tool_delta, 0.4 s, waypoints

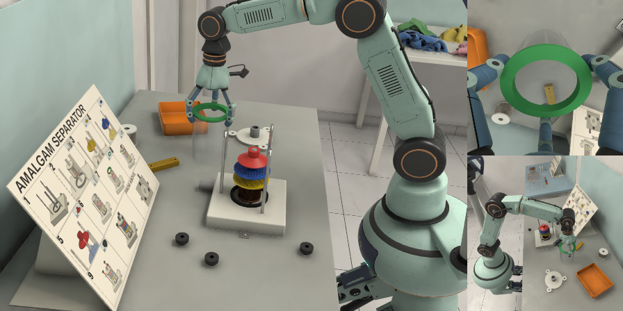R -21 552 1153, 0 100 0, -11 0 -99, 96, tips 0 -57 146, 48 28 147, -48 28 147. Base. Camera 685, 4 51 86, 100 -7 0

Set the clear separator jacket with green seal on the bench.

R500500490500500500534t500481500i517510500m483509500 B500500500
